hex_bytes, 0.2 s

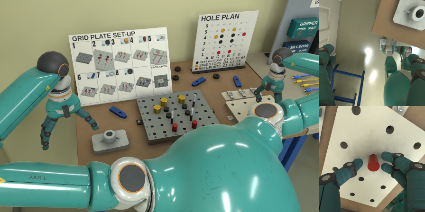R 477 748 897, 0 100 -1, 70 -1 -71, 32, tips 0 -25 146, 12 24 146, -12 24 146. L -243 598 560, 0 100 0, 87 1 49, 126, tips 0 75 145, 12 -74 147, -12 -74 147. Base. Camera 787, 2 65 76, 100 -3 0

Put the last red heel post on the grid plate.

800800800800800800D318008418008007B68008007BC801800800800800800800000800800800800800800800800800800800800
